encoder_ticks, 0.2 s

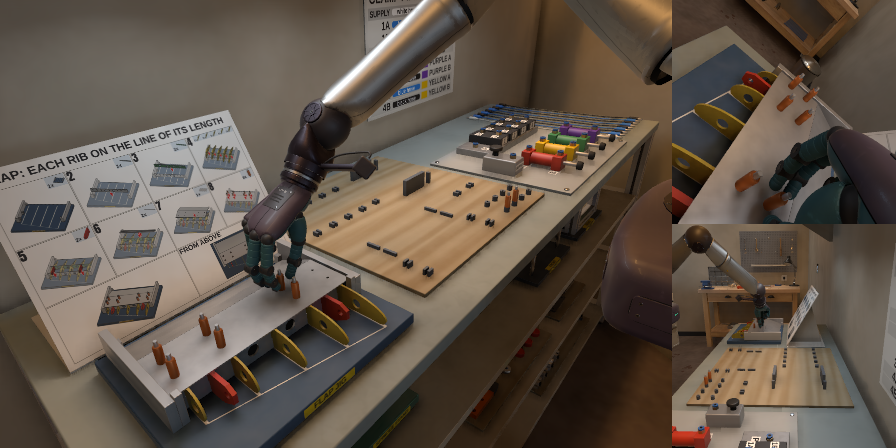R joints 13 60 44 89 5 31 -86, 533 263 79, 3 6 -100, -1 100 6, 20, tips 15 29 124, 24 64 125, 6 65 125, -10 40 64, -22 39 57. Torso joints 765. Base. Camera 76 590 444, 63 -62 -46, -72 -69 -7
2201,2734,2550,3055,2107,2401,1064,20,15,29,124,24,64,125,6,65,125,-10,40,64,-22,39,57,765,0,0,2048

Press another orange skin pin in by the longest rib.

2204,2710,2556,3057,2112,2417,1076,21,15,28,125,24,64,125,6,66,125,-10,40,66,-21,39,59,765,0,0,2048
